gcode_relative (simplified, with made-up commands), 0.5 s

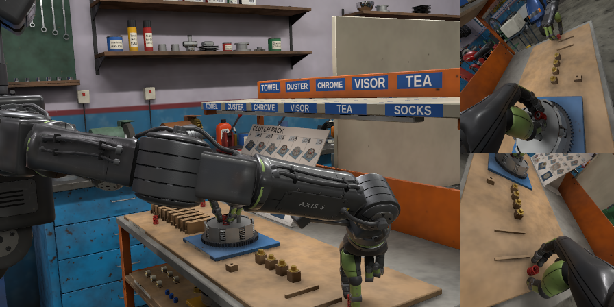R 522 -474 33, 1 1 -100, 61 79 1, 26, tips 15 26 124, 24 67 125, 6 68 125, -10 40 66, -22 39 60. L 500 -63 89, -1 -6 -100, -57 82 -4, 10, tips 16 -34 124, 24 -60 125, 7 -58 125, -10 -42 59, -22 -41 54. Base. Camera -30 -1052 398, 48 87 -14, 87 -49 -5

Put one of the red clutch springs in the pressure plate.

T1 G91 G1 X0.0 Y0.0 Z0.0 A0.0 B0.0 C0.0 S7.0
T1 M100 (thumb) 0.2 6.7 0.0
T1 M100 (index) 0.1 -8.6 0.1
T1 M100 (middle) 0.0 -9.6 0.1
T2 G91 G1 X0.0 Y0.0 Z0.0 A0.0 B0.0 C0.0 S20.8
T2 M100 (thumb) -0.3 9.4 1.2
T2 M100 (index) 0.9 -8.7 0.9
T2 M100 (middle) 0.0 -6.8 0.9
